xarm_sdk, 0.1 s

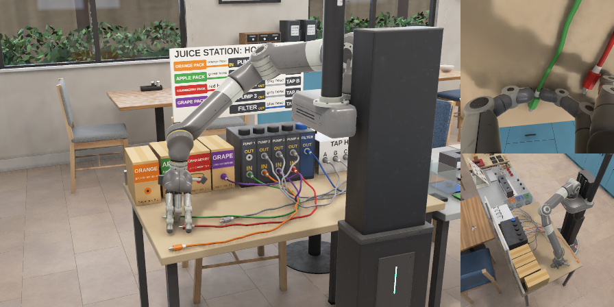R 394 492 806, -4 12 -99, -100 8 5, 8, tips 0 -18 157, 30 114 166, 0 13 160, -30 112 167. Base. Camera -1181 764 1508, 92 -28 -29, -30 -96 -2
arm.set_servo_cartesian([394.4, 492.1, 805.7, 177.1, 6.7, -94.9])
arm.set_gripper_position(42)
arm.move_thumb(0.0, -17.9, 156.8)
arm.move_index(30.3, 114.2, 165.9)
arm.move_middle(0.0, 13.0, 159.5)
arm.move_ring(-30.3, 111.8, 167.0)
base.move(0.0, 0.0, 0.0)

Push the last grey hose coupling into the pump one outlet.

arm.set_servo_cartesian([395.5, 492.0, 806.0, 177.5, 6.7, -94.8])
arm.set_gripper_position(0)
arm.move_thumb(0.0, -4.9, 149.8)
arm.move_index(30.3, 108.5, 169.7)
arm.move_middle(0.0, -8.0, 146.5)
arm.move_ring(-30.3, 103.8, 172.0)
base.move(0.2, 0.0, 0.0)
